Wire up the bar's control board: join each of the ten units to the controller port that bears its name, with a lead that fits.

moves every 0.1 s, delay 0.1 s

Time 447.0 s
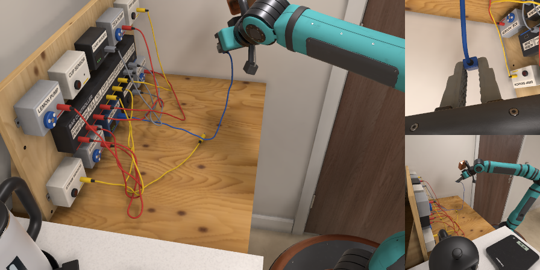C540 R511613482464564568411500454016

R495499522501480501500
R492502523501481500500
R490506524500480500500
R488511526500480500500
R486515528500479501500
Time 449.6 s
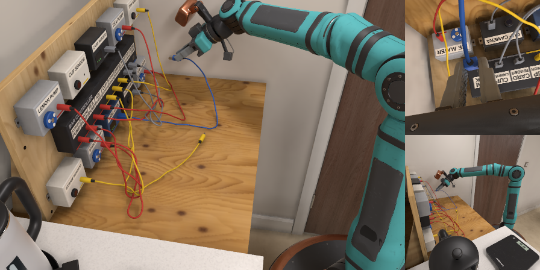C540 R476639518424563514481499402016

R486501502
R481503503
R474503504
R470504505
R466505506
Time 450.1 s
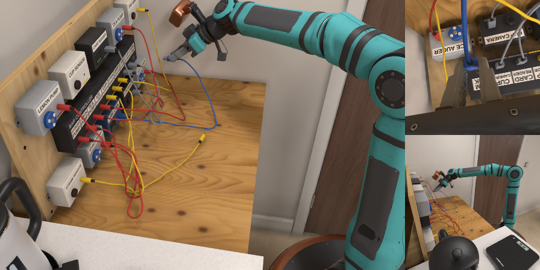C540 R471641519424563514481499402016

R465505506
R466503506
R468502506
R472501504
R476500504
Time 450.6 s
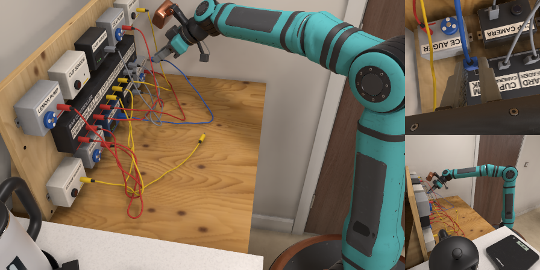C540 R458643522424563514481499402016

R481500503
R486499502
R491499501
hold
hold
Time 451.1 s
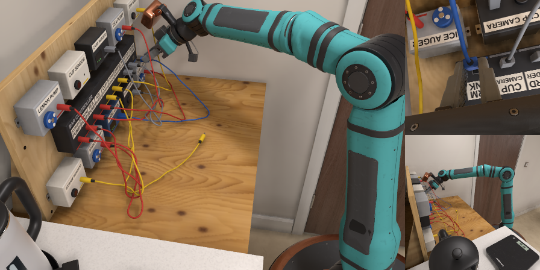C540 R450643523424563514481499402016

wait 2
R501498500
R500497500
R499497500500500501500
R497497500500500502500
R497497500
R497496500501501502500
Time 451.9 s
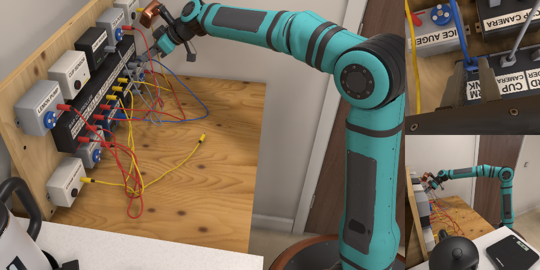C540 R449643524423562514481499402016

R497496500501500502500
hold
R499498499500500501500
hold
hold
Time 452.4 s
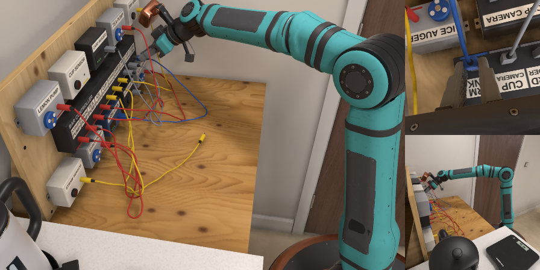C540 R447643524422561515481499402016

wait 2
R500498500
R499498500
R498498500
R497498500
R497498500
R496498501
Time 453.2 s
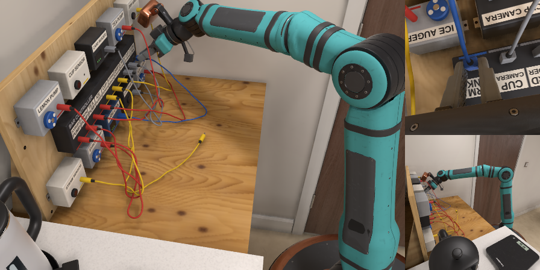C540 R447643524422561515481499402016

hold
R497498501
R498498500
hold
hold
R498498500
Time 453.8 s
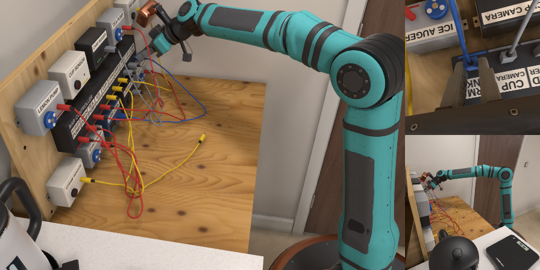C540 R446643524422561515481499402016

hold
R497498501
R496498501
R495498501
R494499501
R493499501
R493499501
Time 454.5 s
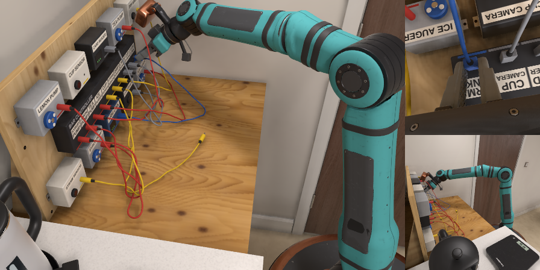C540 R445642524423562514481499402016

R494498501
R495498501
R494499501
hold
hold
